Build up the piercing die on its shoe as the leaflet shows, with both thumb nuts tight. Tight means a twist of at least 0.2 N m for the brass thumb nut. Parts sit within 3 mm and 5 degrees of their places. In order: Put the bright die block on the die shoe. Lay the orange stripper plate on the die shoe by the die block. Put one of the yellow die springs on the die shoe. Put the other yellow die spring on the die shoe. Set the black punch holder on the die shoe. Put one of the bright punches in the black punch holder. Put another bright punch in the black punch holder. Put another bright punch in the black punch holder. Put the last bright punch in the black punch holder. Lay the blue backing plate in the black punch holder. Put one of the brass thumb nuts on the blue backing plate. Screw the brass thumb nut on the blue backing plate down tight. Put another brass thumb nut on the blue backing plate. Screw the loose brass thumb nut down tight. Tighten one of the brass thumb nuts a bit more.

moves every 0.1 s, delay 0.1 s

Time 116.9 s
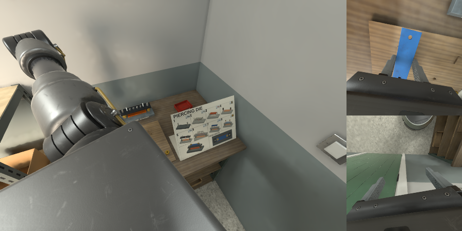C548 R642593233500600501439500579110e631517175 L394676364499600503594500533043e400544355 E552548

hold
hold
hold
hold
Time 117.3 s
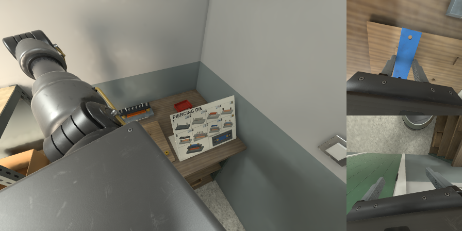C548 R642593233500600500439500579110e630517173 L394676363498600502594501533043e398544353 E552548

L504498507500504500500
L509497515500509500500
L513495523499514500500
L514493527499518500500
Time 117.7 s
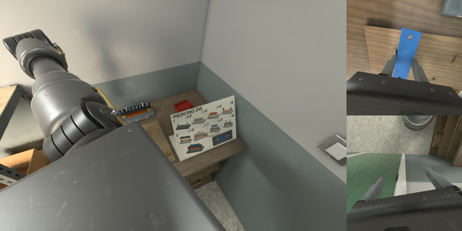C548 R642593233500600500439500579110e630517173 L396676367499600502597501525043e399543353 E552548

L516493529500520500500
L516493529501520500500
L516494530500519500500
L516493531500519500500
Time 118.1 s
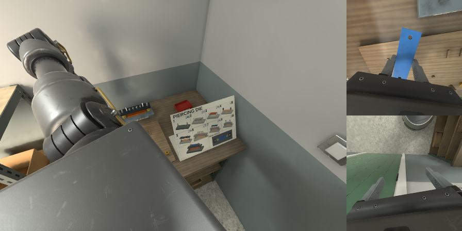C548 R642593233500600500439500579110e630517174 L402673379499600502600501498043e400544355 E552548

L517493531500520500500
L516493530500520500500
L516494530500519500500
L516493530500519500500
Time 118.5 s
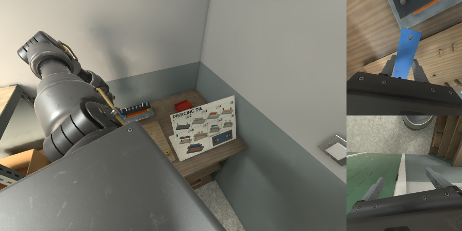C548 R642593233500600500439500579110e630517174 L409671391500600501596501471043e402547357 E552548

L517493530500520500500
L516493530500519500500
L516494530500519500500
L516493531501520500500
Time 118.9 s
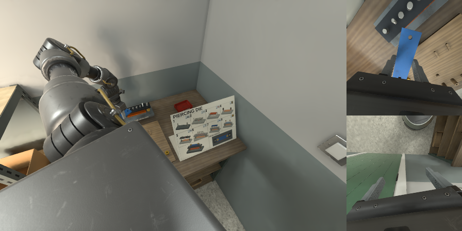C548 R642593233500600500439500579110e630517174 L415669404500600500584500446043e406553360 E552548

L516494530501520500500
L516493531500520500500
L516493531500520500500
L516493531500519499500
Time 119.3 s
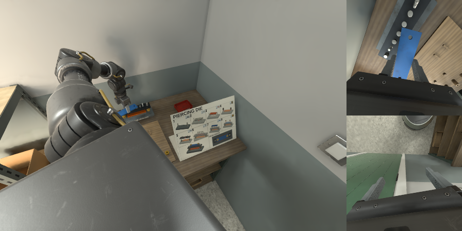C548 R642593233500600500439500579110e630517174 L422667416500600500565500424043e412561364 E552548

L516495530500519500500
L516496528500519500500e551519519
L512501520501514500500e548517516
L508505514501509500500e542515511
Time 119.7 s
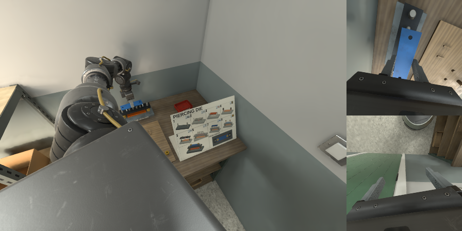C548 R642593233500600500439500579110e630517173 L428666427501600499543498410043e429571370 E552548

L502506505e525510505
Le510503502
L498498500
hold
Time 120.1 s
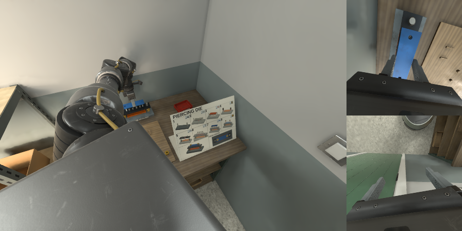C548 R642594233500600500439500579110e630517174 L430668430501600499539499408043e440575373 E552548

hold
hold
hold
L500498500
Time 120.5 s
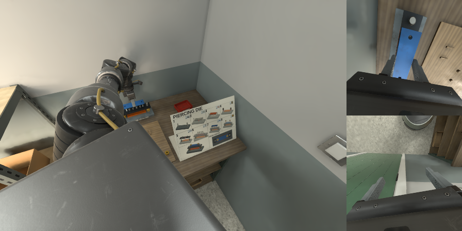C548 R642594233500600500439500579110e630517174 L430668430501600499539499408043e440575373 E552548

L500498501
hold
hold
hold
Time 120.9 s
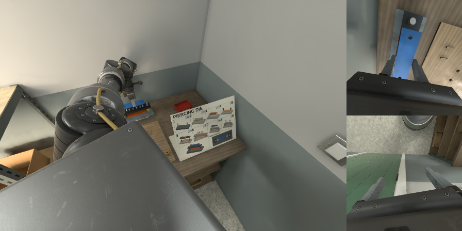C548 R642593233500600500439500579110e630517174 L430668430501600499539499408043e442576373 E552548

L500502499499500499500
L500504499498501499500
L501507500
L501510500
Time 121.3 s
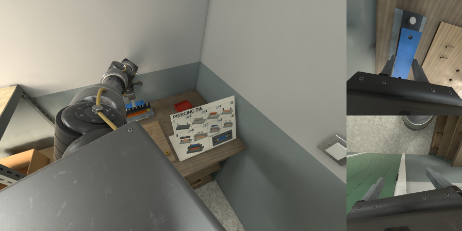C548 R642593233500600500439500579110e630517174 L430669430502600498538497408043e445578373 E552548

L500514500
L500519499
L500519499
hold
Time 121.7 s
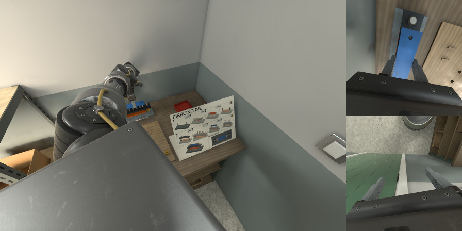C548 R642594233500600501439499579110e630518176 L429671432502600500539499408043e446581375 E552548

hold
hold
hold
L500507500
L501499500
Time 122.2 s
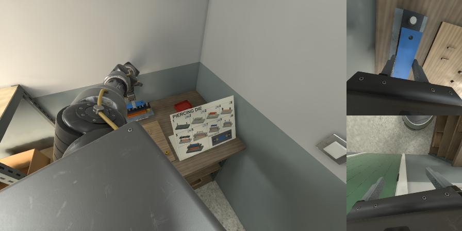C548 R642594233500600501439499579110e630518176 L429671432502600499539498408043e446581375 E552548

L501497500
L501495500e502498501
L501494499
hold
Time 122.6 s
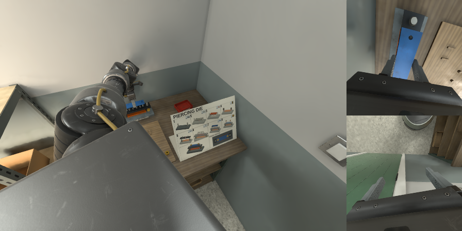C548 R642593233500600500439500579110e631517173 L430670430502600498538497408043e446579373 E552548

hold
hold
hold
hold
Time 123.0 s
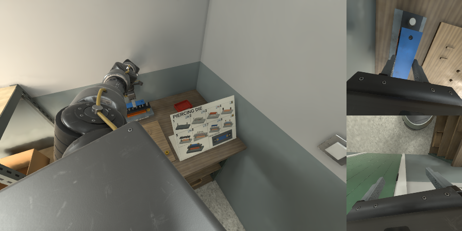C548 R642593233500600500439500579110e630517174 L430670431502600498538497408043e446579373 E552548

hold
hold
L500498499
hold
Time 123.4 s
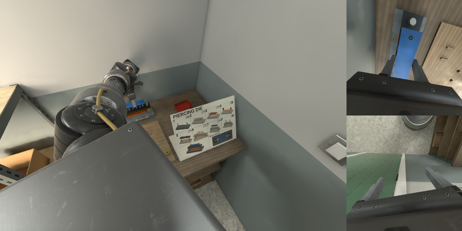C548 R642593233500600500439500579110e630517174 L430670431502600498538497408043e446579373 E552548

hold
hold
hold
L500500499501499500500e495498499
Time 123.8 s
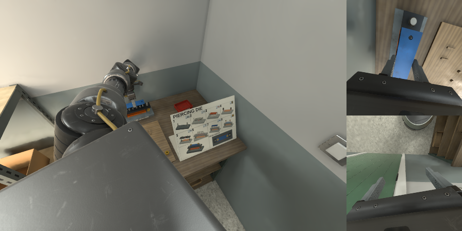C548 R642593233500600500439500579110e630517173 L430670431502600498538497408043e446579373 E552548

L500502499502499500500e492497499
L500506499e493500498
L500511499e500507498
L500512499e505511497
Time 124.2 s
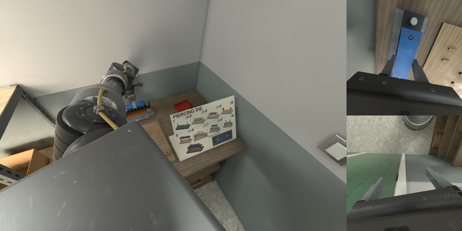C548 R642593233500600500439500579110e630517174 L430673430502600499539499408043e445580373 E552548

L500510500e506511497
Le504506498
hold
hold
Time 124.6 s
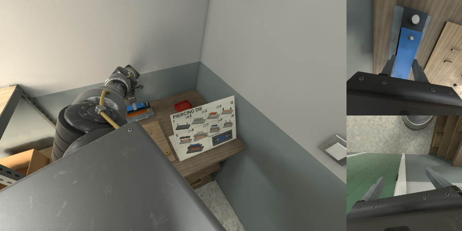C548 R642593233500600500439500579110e630517174 L430676430502600499539499408043e446583372 E552548

hold
L500499500
hold
hold
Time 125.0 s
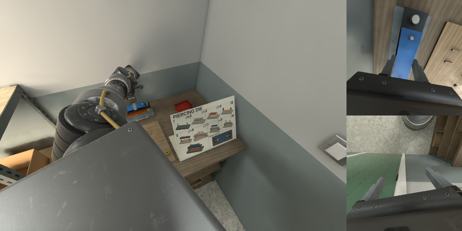C548 R642593233500600500439500579110e630517174 L430676430502600499539499408043e446583372 E552548

L500500499500500500514
L500500499500500500512
hold
hold
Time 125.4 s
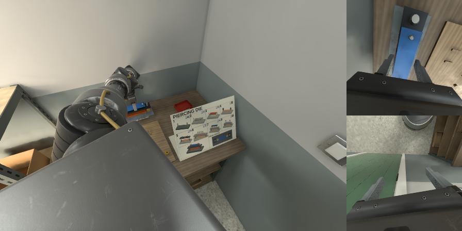C548 R642593233500600500439500579110e630517174 L430676431502600500539499408055e446584372 E552548

L500493500
L501481500e487480504
L503478494499495500500e469468502
L507484486499488500500e455470496
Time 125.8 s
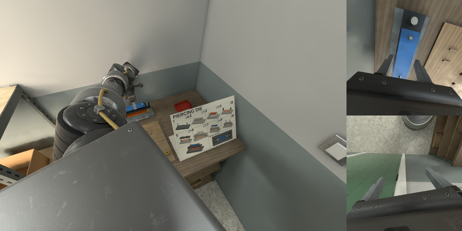C548 R642593233500600500439500579110e630517174 L430672430502600500540499408055e444580373 E552548

L510492482500482500500
L511496481500480500500
L512500480499480500500
L513502480499480500500
